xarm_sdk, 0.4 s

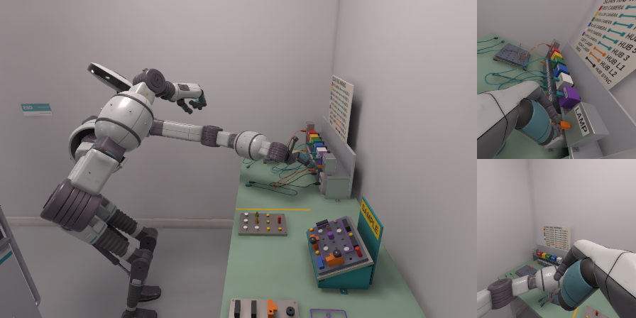R 493 -204 525, 11 62 -78, 95 15 26, 9, tips 21 37 153, 23 79 155, 9 54 92. L 1065 -82 163, 83 -21 -51, -12 -97 20, 0, tips 19 -50 152, 24 -72 154, 9 -54 83. Base. Camera 579 -1358 786, 7 92 -40, 100 -9 -4
right.set_servo_cartesian([493.4, -204.1, 524.6, 161.8, -35.0, 109.7])
right.set_gripper_position(66)
right.move_thumb(21.1, 36.9, 153.0)
right.move_index(23.2, 78.8, 155.0)
right.move_middle(8.9, 54.4, 92.4)
left.set_servo_cartesian([1064.9, -81.9, 162.8, 158.8, -56.6, 10.9])
left.set_gripper_position(0)
left.move_thumb(19.4, -49.9, 151.9)
left.move_index(24.2, -71.7, 154.3)
left.move_middle(8.8, -53.8, 82.6)
base.move(0.0, 0.0, 0.0)

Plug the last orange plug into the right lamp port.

right.set_servo_cartesian([495.3, -204.6, 523.8, 161.8, -35.1, 109.7])
right.set_gripper_position(67)
right.move_thumb(21.2, 36.4, 153.2)
right.move_index(23.2, 79.4, 154.8)
right.move_middle(8.8, 54.0, 92.2)
left.set_servo_cartesian([1073.5, -85.2, 161.8, 158.8, -56.7, 10.7])
left.move_thumb(22.1, -54.1, 151.3)
left.move_index(25.2, -66.4, 152.8)
left.move_middle(8.9, -55.3, 80.2)
base.move(0.2, -0.1, 0.0)
